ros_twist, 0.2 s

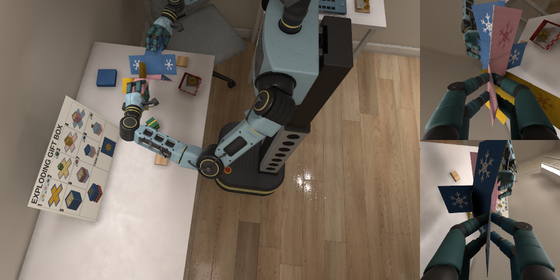R 526 -95 1073, 29 92 -25, 34 15 93, 0, tips 19 -4 130, 19 6 131, -19 5 130, -19 -5 130. L 542 73 1073, 9 -96 -28, -32 24 -92, 0, tips 19 5 130, 19 -6 130, -19 -6 130, -19 5 130. Base. Camera 220 677 2118, 3 -37 -93, -99 -13 2

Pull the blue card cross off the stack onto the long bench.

right_twist: {linear: {x: -0.001, y: -0.025, z: -0.001}, angular: {x: 0.00, y: 0.00, z: 0.00}}
right_gripper: {position: 0.000}
right_thumb: {thumb_x: 0.000, thumb_y: 0.000, thumb_z: 0.000}
right_index: {index_x: 0.000, index_y: 0.000, index_z: 0.000}
right_middle: {middle_x: 0.000, middle_y: 0.000, middle_z: 0.000}
right_ring: {ring_x: 0.000, ring_y: 0.000, ring_z: 0.000}
left_twist: {linear: {x: 0.005, y: 0.027, z: 0.001}, angular: {x: 0.00, y: 0.00, z: 0.00}}
left_gripper: {position: 0.000}
left_thumb: {thumb_x: 0.000, thumb_y: 0.000, thumb_z: 0.000}
left_index: {index_x: 0.000, index_y: 0.000, index_z: 0.000}
left_middle: {middle_x: 0.000, middle_y: 0.000, middle_z: 0.000}
left_ring: {ring_x: 0.000, ring_y: 0.000, ring_z: 0.000}
cmd_vel: {linear: {x: 0.000, y: 0.000}, angular: {z: 0.00}}
